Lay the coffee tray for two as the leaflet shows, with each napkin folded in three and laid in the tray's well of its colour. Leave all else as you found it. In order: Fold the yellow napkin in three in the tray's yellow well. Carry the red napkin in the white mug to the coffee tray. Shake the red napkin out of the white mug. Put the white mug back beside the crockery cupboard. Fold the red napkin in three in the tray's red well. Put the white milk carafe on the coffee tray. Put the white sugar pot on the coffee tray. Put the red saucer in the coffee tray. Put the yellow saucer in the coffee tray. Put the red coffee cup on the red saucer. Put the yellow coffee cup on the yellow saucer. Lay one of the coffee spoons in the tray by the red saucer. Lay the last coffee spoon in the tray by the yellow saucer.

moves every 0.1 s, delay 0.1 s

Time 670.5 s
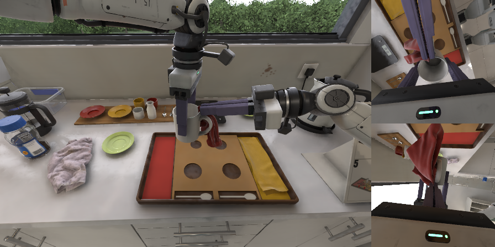C539 R512559333407527527472501404003e625566265 L502574335499600501474500403078e450497282 E497539

hold
R499500499
R499500501
R500500503
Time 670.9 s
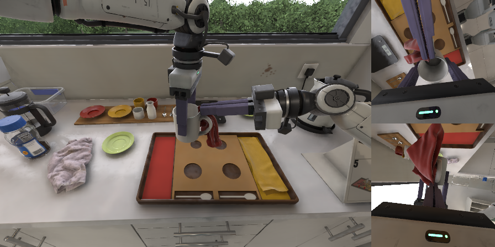C539 R512559333407527526473500404003e624566265 L502574335499600501474500403078e450497282 E497539

R501500505
R501500506
R502500507
R502500507
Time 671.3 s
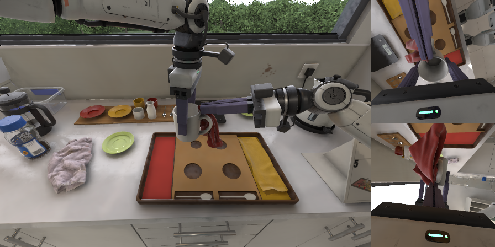C539 R513559335407527525474500403003e623567266 L502574335499600501475501403078e450497282 E497539

R502500508
R503499509
hold
hold
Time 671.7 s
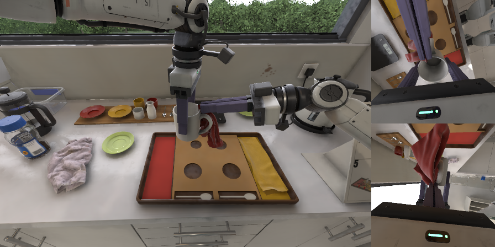C539 R513559336407527524475499403003e623567268 L503574336499600501476501403078e450497282 E497539

R503500506
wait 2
R503500508
R504499510
R504499512
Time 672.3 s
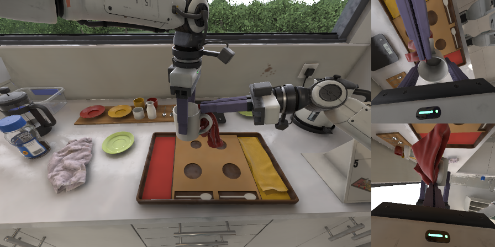C539 R513559336407527523475499403003e622567268 L503574336499600501476501403078e450498282 E497539

R505499513
R505499513
R505498513
hold
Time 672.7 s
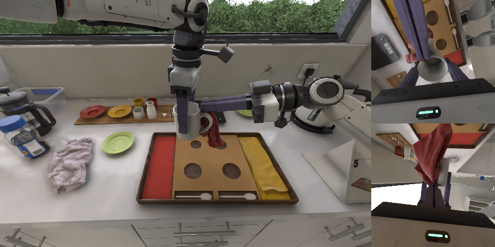C539 R513559338406527523476498403003e621568269 L502574337499600501477501403077e450498282 E497539

hold
R504498510
hold
hold
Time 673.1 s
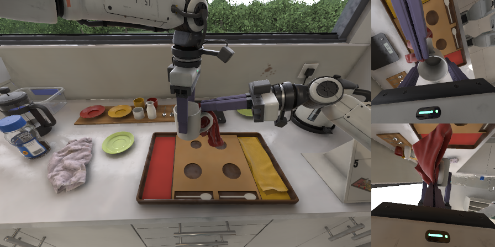C539 R513559338406527522476498403003e621568269 L502574337499600501477501403078e450498282 E497539

R505498512
R505498514
R506498515
R506498516
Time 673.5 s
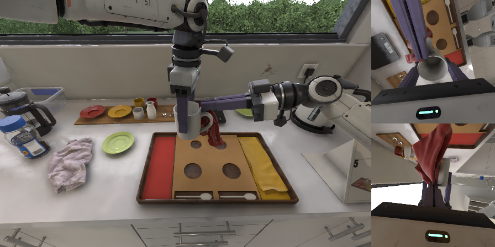C539 R513559339406527521477498403003e620568270 L502574337499600501478501402078e450498283 E497539

R507498517
R507498519
R508498519
hold
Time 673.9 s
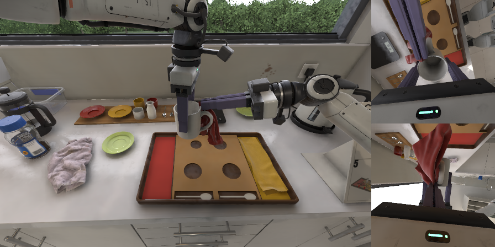C539 R513559340406527520479498402003e619568271 L502574338500600502479501402078e451498283 E497539

hold
hold
hold
R508498518
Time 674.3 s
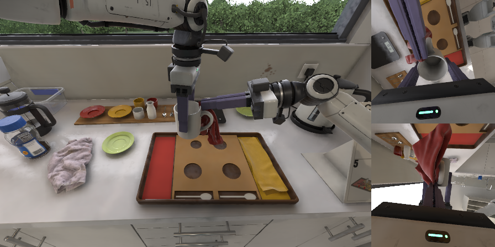C539 R513559340406527520479498402003e619568271 L502574338500600502479501402078e451498283 E497539

R508498519
R508497519
R509497520
R509498520
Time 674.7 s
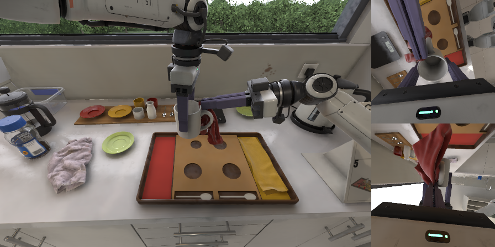C539 R513559340406527519479497402003e619568272 L503573338500600502480502402078e451498283 E497539

hold
hold
hold
R509497519
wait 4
R509498521
R510498522
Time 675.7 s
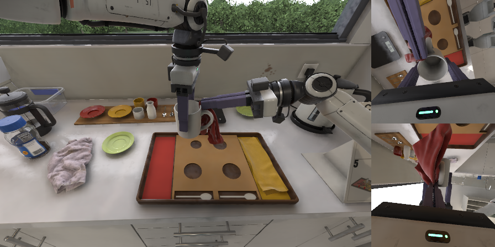C539 R513559341406527519480497402003e618568272 L503573338500600502480502402078e451498283 E497539

R510498524
R510497524
R510498523
R510497522
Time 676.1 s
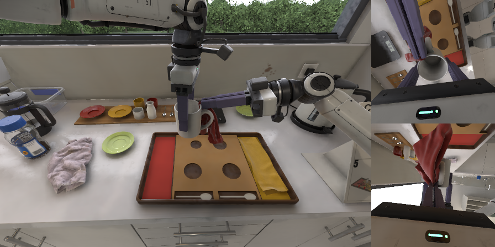C539 R514560342405527518480497402003e618569273 L502573339500600502481502402078e451498283 E497539

hold
hold
hold
R510497523
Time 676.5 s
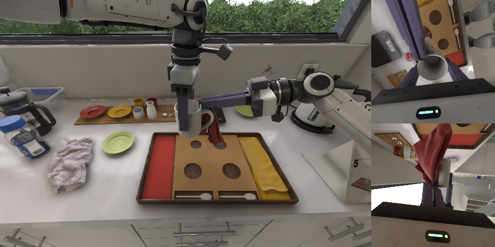C539 R514560342405527518480497402003e618569273 L502573339500600502481502402078e451498283 E497539

R511496524
R511496526
R511496526
hold
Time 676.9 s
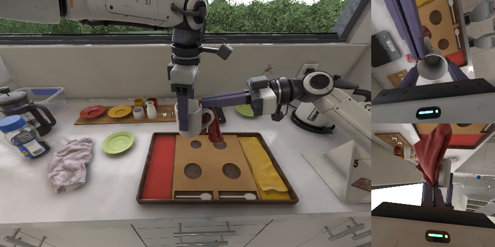C539 R514560343405527518481497402003e617568274 L502573339500600502481502402079e451498283 E497539

hold
L503502486499507500490
L503502486498507500490
L503502487498507500490
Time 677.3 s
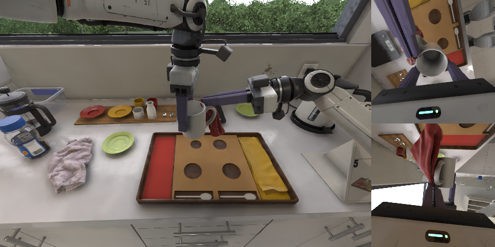C539 R515559344406528519479497402003e617568274 L502574338500600503481503402078e450498282 E497539

hold
hold
hold
hold
